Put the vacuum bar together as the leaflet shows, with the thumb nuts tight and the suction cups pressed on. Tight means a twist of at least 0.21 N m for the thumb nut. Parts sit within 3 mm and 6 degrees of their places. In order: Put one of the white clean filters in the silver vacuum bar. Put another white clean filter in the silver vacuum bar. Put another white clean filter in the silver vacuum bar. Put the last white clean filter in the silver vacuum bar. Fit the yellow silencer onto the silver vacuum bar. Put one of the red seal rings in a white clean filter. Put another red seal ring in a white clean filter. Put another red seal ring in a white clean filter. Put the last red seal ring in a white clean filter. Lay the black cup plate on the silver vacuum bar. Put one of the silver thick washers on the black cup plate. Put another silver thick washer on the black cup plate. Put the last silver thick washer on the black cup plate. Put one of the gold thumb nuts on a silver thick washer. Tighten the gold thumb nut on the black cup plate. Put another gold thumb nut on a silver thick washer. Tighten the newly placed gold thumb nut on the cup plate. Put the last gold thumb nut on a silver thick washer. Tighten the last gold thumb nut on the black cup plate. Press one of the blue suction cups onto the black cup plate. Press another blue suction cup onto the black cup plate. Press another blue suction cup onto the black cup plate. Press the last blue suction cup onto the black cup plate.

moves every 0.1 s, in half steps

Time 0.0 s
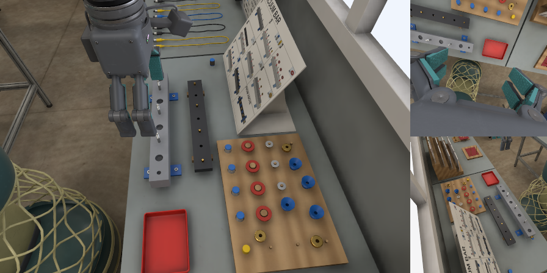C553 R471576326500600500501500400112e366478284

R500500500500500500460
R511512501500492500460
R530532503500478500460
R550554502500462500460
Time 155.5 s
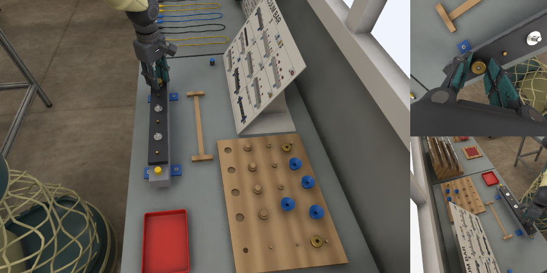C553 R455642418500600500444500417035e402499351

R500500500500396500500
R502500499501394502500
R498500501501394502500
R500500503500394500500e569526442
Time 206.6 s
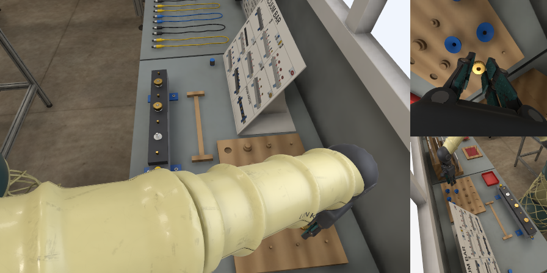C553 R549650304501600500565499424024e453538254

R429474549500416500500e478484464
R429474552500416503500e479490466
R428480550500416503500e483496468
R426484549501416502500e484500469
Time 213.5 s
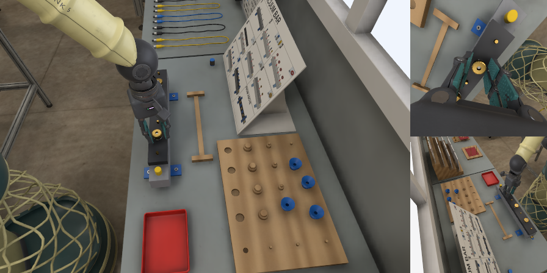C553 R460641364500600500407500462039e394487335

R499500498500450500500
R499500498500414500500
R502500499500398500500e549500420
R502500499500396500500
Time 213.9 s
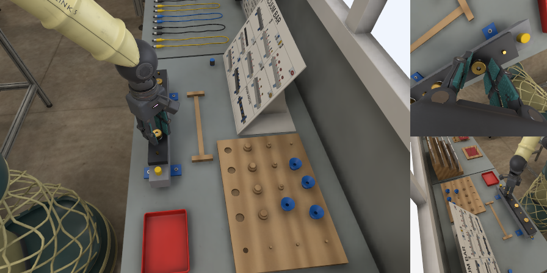C553 R460641363500600500441500419035e401487323

R500498500500394500500
R498498501500394500500
R498498501500396500500
R500500500500396500500e554524416
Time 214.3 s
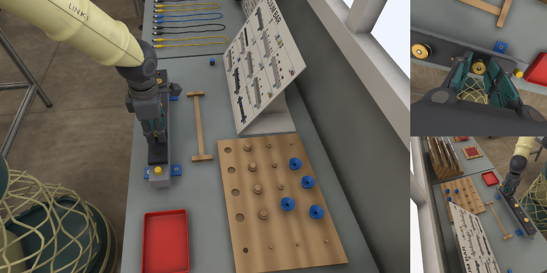C553 R460641363500600500519500402035e411489306

R500500500500396500500
R500500500500396500500
R498500501500396500500
R498500501500396500500e556548422
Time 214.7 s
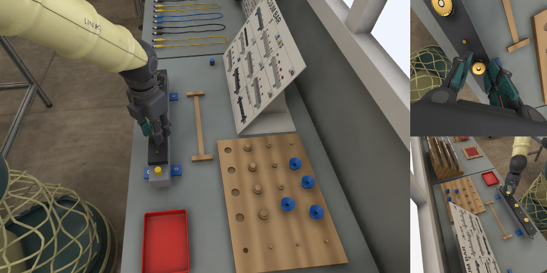C553 R460641363501600500584500446035e423497288

R500500500500394500500
R500500500500394500500
R498500501500396500500
R498500501500396500500e548558441
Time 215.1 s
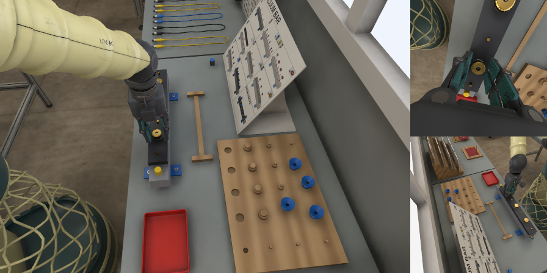C553 R460641364500600500597500524035e434508273

R500500500500396500500
R500500500500394500500
R498500501500394500500e536556458
R497500502500396500500
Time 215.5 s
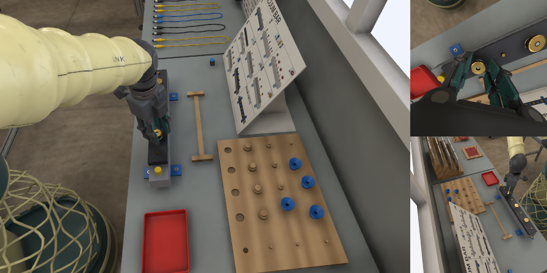C553 R460641364500600500550500587035e443520262

R500500500500396500500
R500500500500394500500e525550471
R498500501500394500500
R500500500500394500500
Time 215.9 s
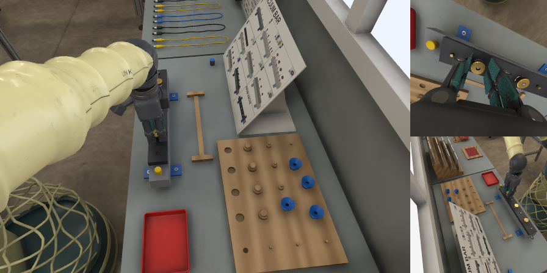C553 R460641363500600500472500596035e448530256

R498500501500394500500e520542480
R498500501500400500465
R500502500500430500500
R500500500500472500500
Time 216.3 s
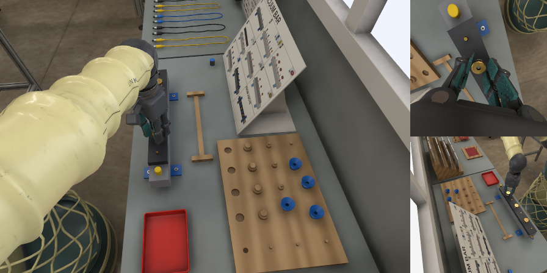C553 R461641363500600500417500555025e452537253

R498500501500528500500
R500500500500576500500e492478509
R498500501500598500500
R498500501500604500500
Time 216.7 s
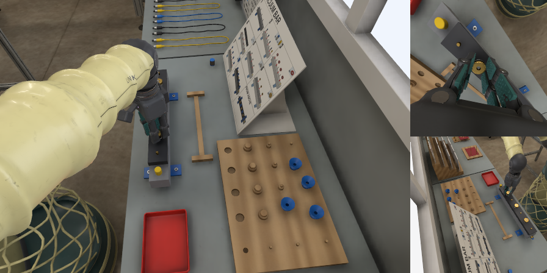C553 R461641363500600500449500586024e450533255

R498500501500606500500e480464520
R498500501500606500500
R498500501501608502500
R498500501500608500500e474452532
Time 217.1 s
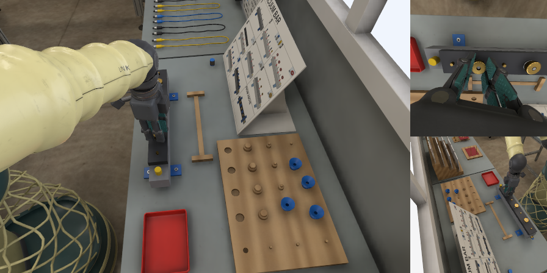C553 R461641363500600500528500596024e445524260

R498500501500608500500
R498500504500608500500
R498500504500606500500e464446548
R500500503500606500500
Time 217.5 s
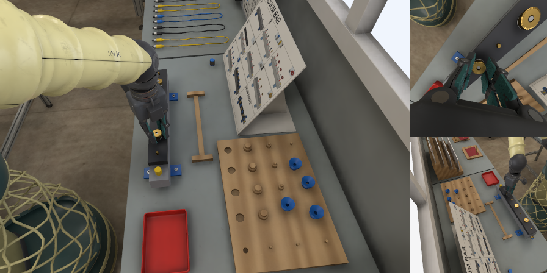C553 R460641363500600501589500545024e438512269

R498500501500608500500e458446557
R500500503498608501500
R500500503498608501500
R500500503500608500500e449452574
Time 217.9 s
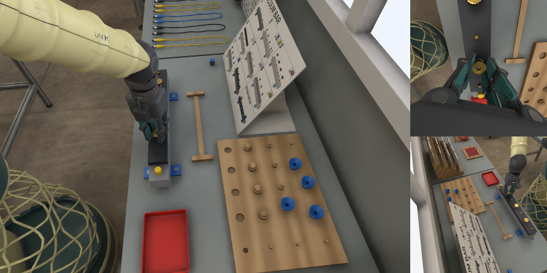C553 R460641363500600501593500464024e428500282

R500498503500606500500
R500500503498608501500
R500500503498608501500e446466581
R501498502497608500500
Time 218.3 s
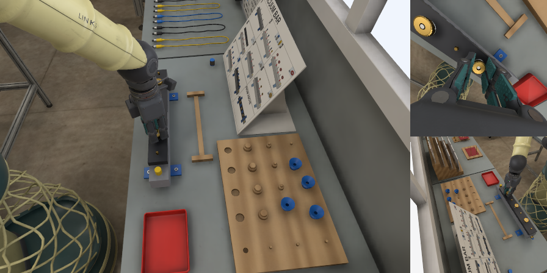C553 R460641363500600500537501407024e416492299

R501498502499608498500
R501500502499606498500e451482580
R501498502497606500500
R501498502500608500500
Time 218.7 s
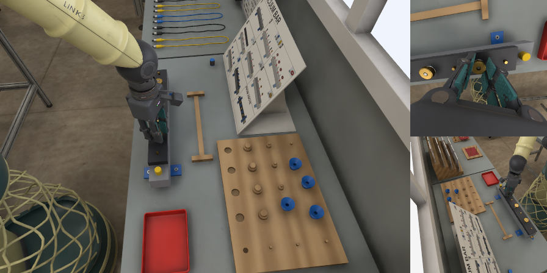C553 R460641363500600500457500410024e405487316

R501498502497608500500
R501498502497606500500e450500583
R501498502499574498500
R500498500499530498500
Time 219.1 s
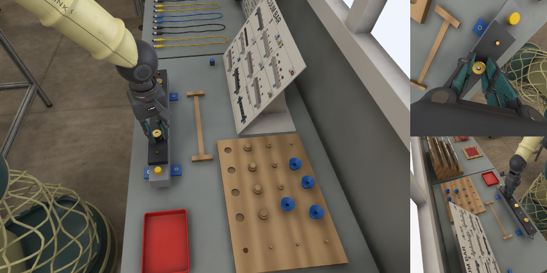C553 R460641363500600501408500461024e396487331

hold
hold
R500498500498492501514
R500498500498480501511
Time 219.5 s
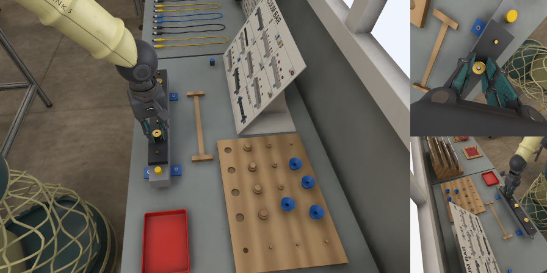C553 R460641363500600500407500462028e396487332

R500500500500446500500
R498500501500412500500
R500500500500398500500
R498500501502394499500e548506421
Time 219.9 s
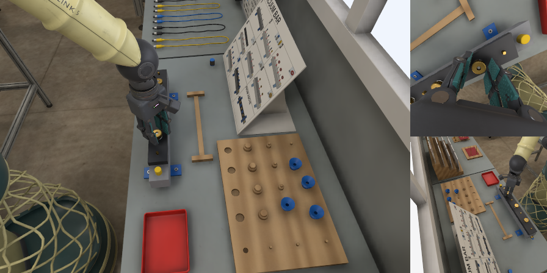C553 R460641363500600500443500418036e402487321

R498500501502394499500
R500500500500396500500e552516420
R500500500500396500500
R500500500500394500500
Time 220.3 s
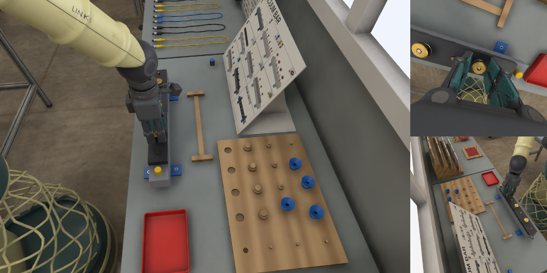C553 R460641364500600500521500402036e414490303

R500500500500394500500e553532422
R498500501500396500500
R500500500500396500500e554542423
R500500500500396500500
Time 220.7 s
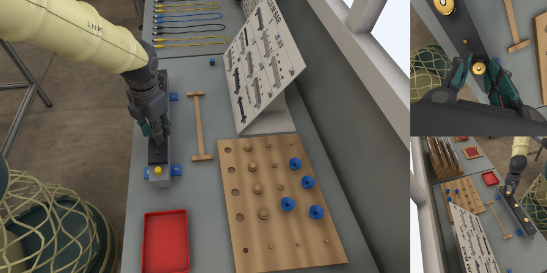C553 R460641363500600500585500448036e425498286

R498500501500396500500e551552428
R498500501500396500500
R498500501500396500500
R500500500500394500500e545556443
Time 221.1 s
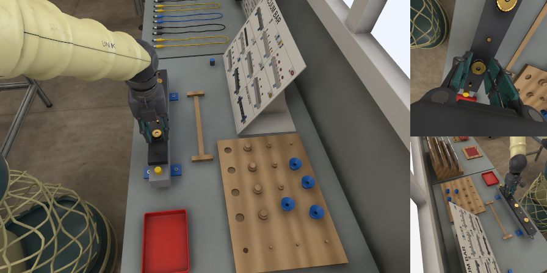C553 R460641363500600500597500525036e436509272

R500500500500394500500
R500502500501396502500
R498500501500396500500e534554459
R498500501500394500500
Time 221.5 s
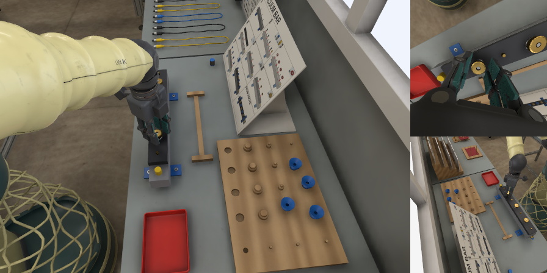C553 R460641363500600500548500588036e444522261

R498502501500394500500
R498502501500396500500e523546475
R498500501500396500500
R500500500501394502500
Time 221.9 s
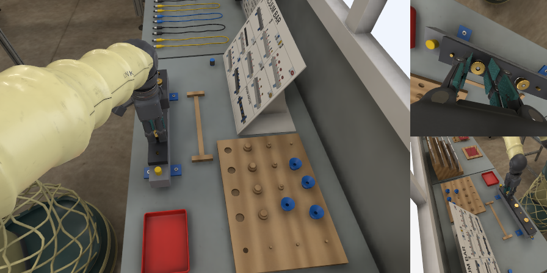C553 R460641364500600500470500595036e449532256

R500500500500394500500e520540480
R498500501500402500464
R498500501500434500500
R498500501500476500500
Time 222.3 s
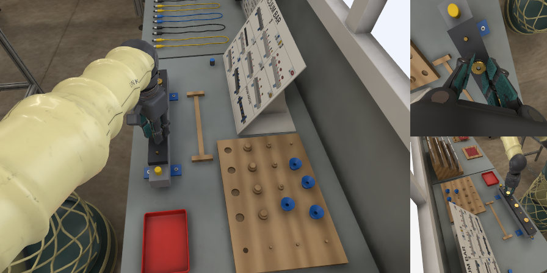C553 R460641363500600500416500555025e452538253

R498498501500534500500
R498498501500580500500e489478509
R498498501500600500500
R498498501500604500500
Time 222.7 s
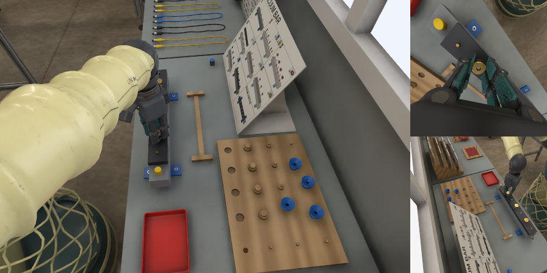C553 R460641363500600500451500587024e450534254

R500498503500606500500e483460521
R500498503500606500500
R500498503500606500500
R500498503500608500500e472454529
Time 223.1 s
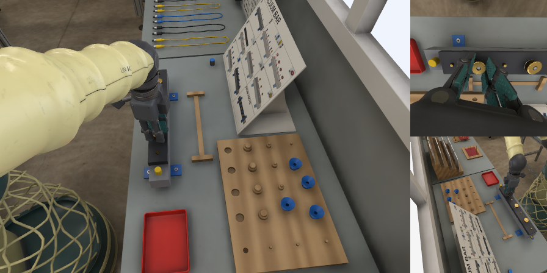C553 R461641363500600500529500596024e446524260

R500498503500608500500
R500498503500608500500e469450539
R500498503500608500500
R500498503500608500500
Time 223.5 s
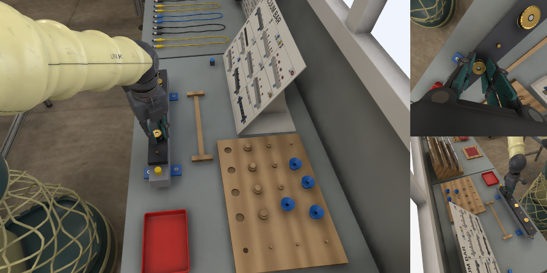C553 R460641363500600501590500543024e439513268

R500498503500608500500e457444556
R500498503498608501500
R500498503498608501500e452448569
R500498503497608500500
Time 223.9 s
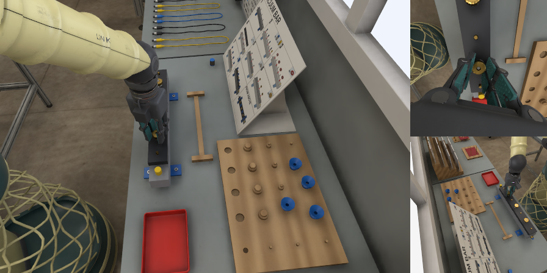C553 R460641363500600501593501463024e429501281

R500498503499608498500e447454576
R500498503500608500500
R500498503500608500500
R500498503497606500500
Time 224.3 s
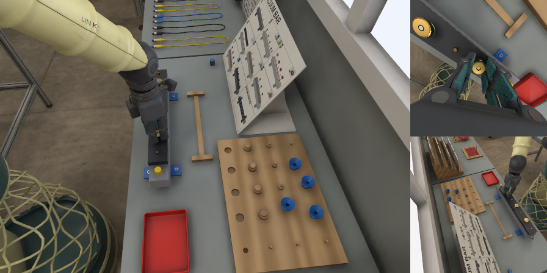C553 R460642363500600501535501406024e417492298

R500498503497606500500
R500498503499608498500e445478583
R500498503499608498500
R500498500497608500500
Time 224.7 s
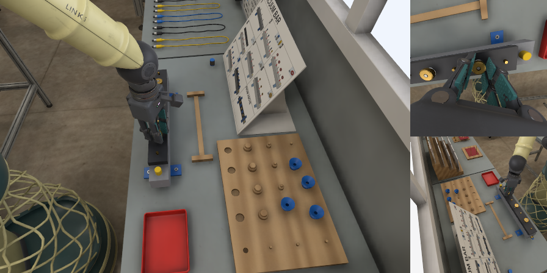C553 R460642363500600501455501411024e406488315

R498498501497608500500
R500498503497604500500e450498583
R500498503497570500500
R500498503498526501500
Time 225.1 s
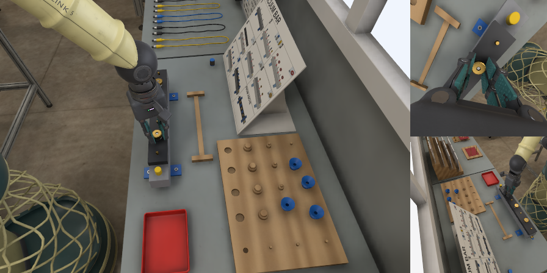C553 R460642363501600501407501462024e397487330

R500498500498504501500
hold
R500498503498498501514
R500498503498492501511
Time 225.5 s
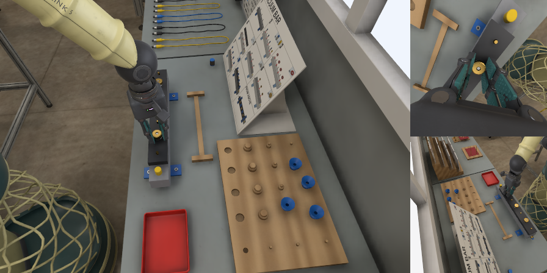C553 R460642363501600500407501464028e396487331

R498500501498484501500
R499500498498454501500
R499500498500418500500
R500500500501398502500
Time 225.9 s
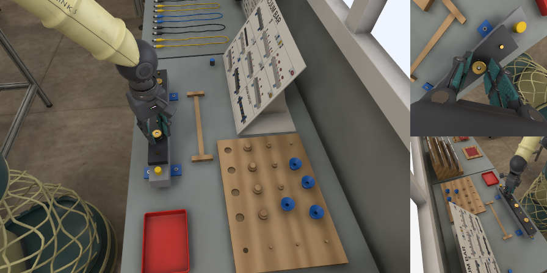C553 R460641364500600500425500434036e400487325

R500500500500394500500e551508418
R500500500500394500500
R498500501500396500500
R500500500500396500500
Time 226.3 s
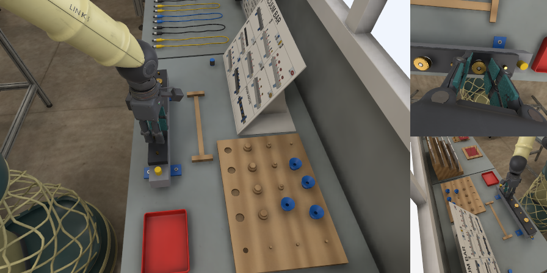C553 R460641364500600500497500400036e411489307

R500500500500396500500e555528417
R500500500500396500500
R499500498500396500500
R498500501500394500500
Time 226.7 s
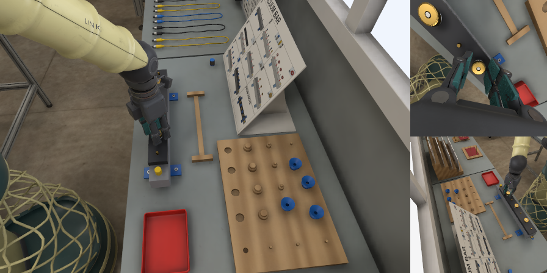C553 R460642363500600500570500429036e423496290

R498500501500394500500e556550422
R500500500500396500500
R502500499501396502500
R498500501500396500500e545558438
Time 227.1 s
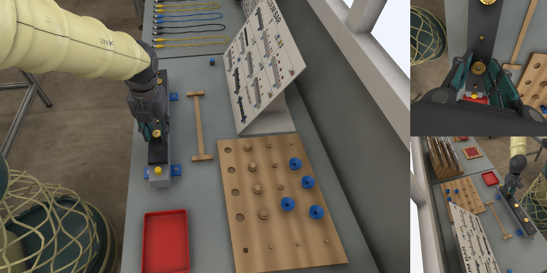C553 R460641363500600500600500502036e434507274

R498500501500396500500
R500500500500394500500
R500500500500394500500e534552456
R498500501500396500500
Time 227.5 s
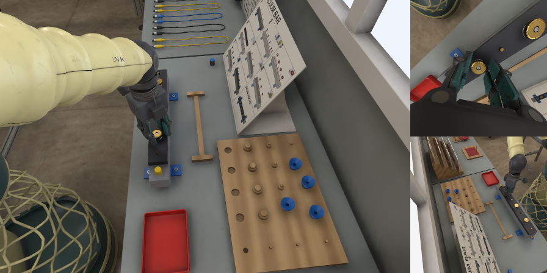C553 R460641363500600500568500574036e442519263

R498500501500396500500e529550465
R498500501500394500500
R498502501500394500500
R500500500500396500500e522544476
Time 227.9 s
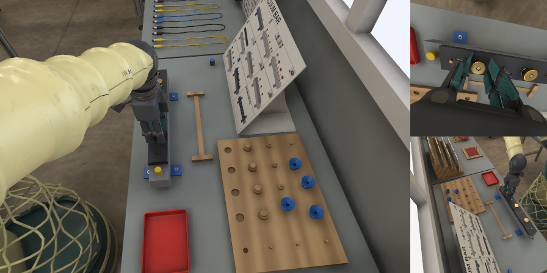C553 R460641363500600500493500600036e448529257

R500500500500394500500
R500500500500394500500
R498502501500398500464e518538484
R498500501500426500500
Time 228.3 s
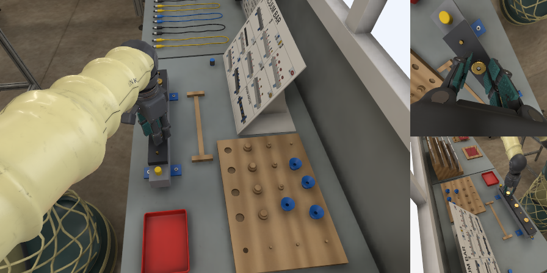C553 R460641363500600500424500565034e452538252

R499500498500466500500
R498498501500522500500
R498498501500574500500
R498498501500598500500e487470513
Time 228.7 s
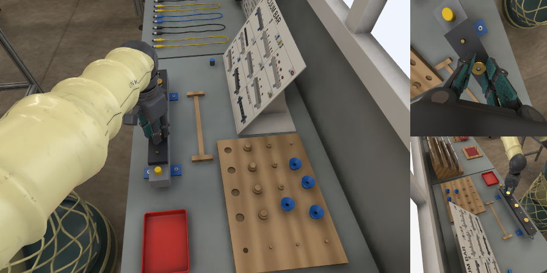C553 R460642363500600500432500573024e452537253

R498498501500604500500
R498498501500604500500
R498498501500606500500e480460520
R498498501500608500500
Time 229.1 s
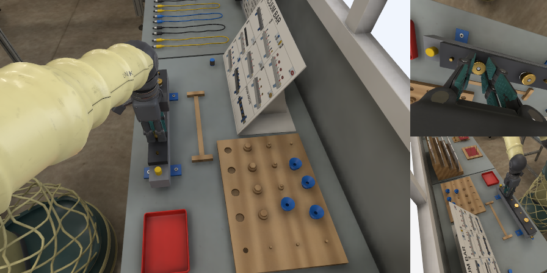C553 R460642363500600500505500600024e448529257

R498496501500608500500
R498496501500608500500e473454531
R498496501500608500500
R500496500500608500500
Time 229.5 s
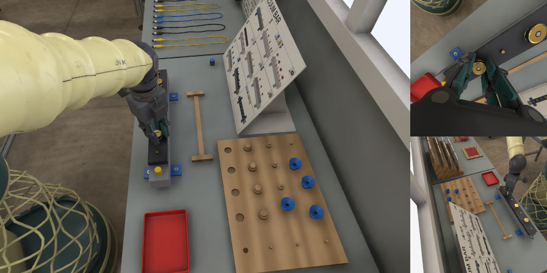C553 R460642363500600500577500564024e442518264

R498496501500608500500e463446544
R498496501500608500500
R500496500498606501500
R498496501498606501500e455448562
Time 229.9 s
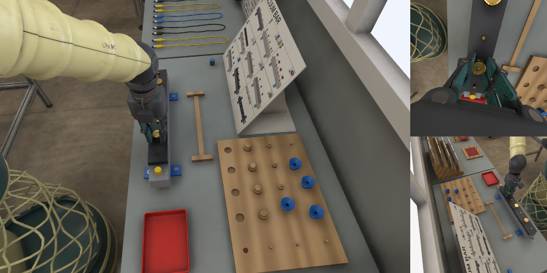C553 R460642363500600501599500487024e433506276

R498496501498608501500
R498496501498608501500
R498496501498608501500e447456576
R498496501497608500500
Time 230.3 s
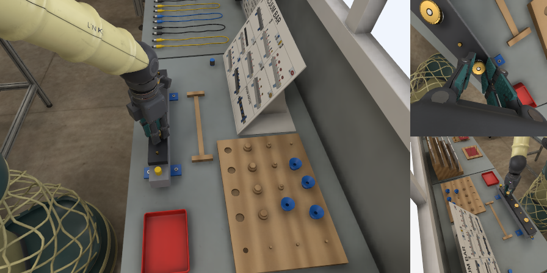C553 R460642363500600501557501418024e422495291

R498496501497606500500e447466578
R498496501497606500500
R498496501498608501500
R498496501498608501500
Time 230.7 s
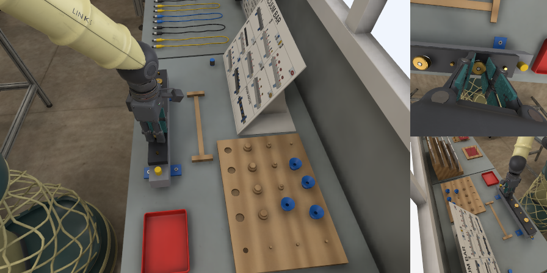C553 R460642363500600501478501402024e411489309

R498498501497606500500e448486583
R498498501497606500500
R498498501497606500500
R498498501497578500500
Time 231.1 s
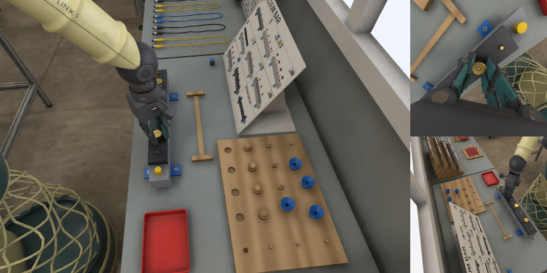C553 R460642363500600501413500450024e400487326

R498498501498534501500
hold
hold
R498498501498494501514
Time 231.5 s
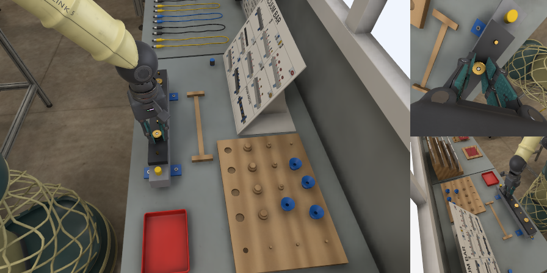C553 R460642363500600500407500464024e397487330

R498498501498482501511
R500498500500444500500e529500453
R502500499500410500500
R502500499501396502500
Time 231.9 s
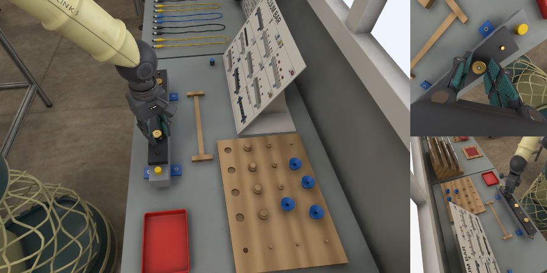C553 R460642363500600500428500431035e402487322

R498500501501394502500e551510418
R498498501500394500500e551516418
R500500500500394500500
R500500500500394500500
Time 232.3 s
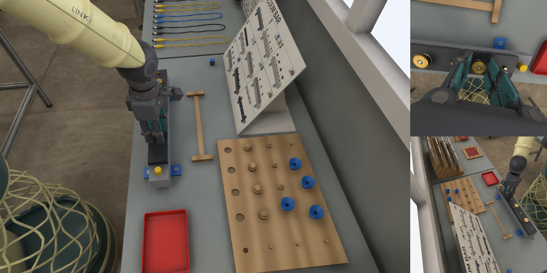C553 R460642363500600500502500400035e413490304

R498500501500394500500e555530420
R498500501500394500500
R500500500500394500500
R500500500500394500500e553548422
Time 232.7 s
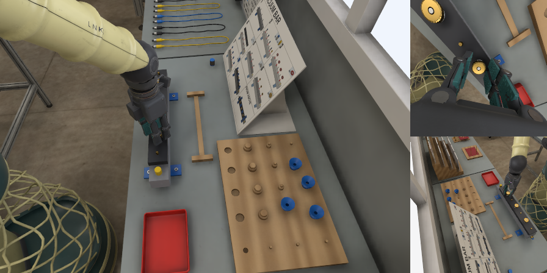C553 R460642363500600500574500433035e425498287

R498500501500394500500
R500502500500394500500
R500500500500394500500e547556436
R498500501501394502500
